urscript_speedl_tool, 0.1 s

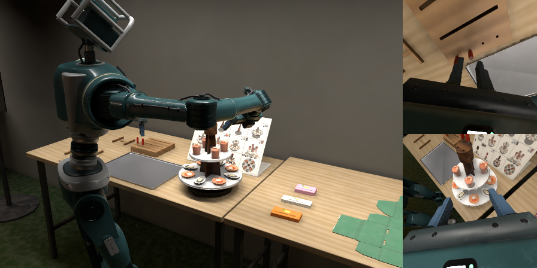R 133 434 1376, -33 65 69, 90 0 43, 75. L -335 676 2002, 0 100 -1, 31 -1 -95, 26. Base. Camera 1543, 0 32 95, 100 0 0

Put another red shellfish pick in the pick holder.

speedl(in_tool([0.000, 0.000, 0.000, 0.00, 0.00, 0.00]), a=5) # right
rq_move(81) # right
speedl(in_tool([0.001, 0.001, 0.027, 0.00, 0.00, 0.00]), a=5) # left
rq_move(195) # left
set_base([0.000, 0.000, 0.00])
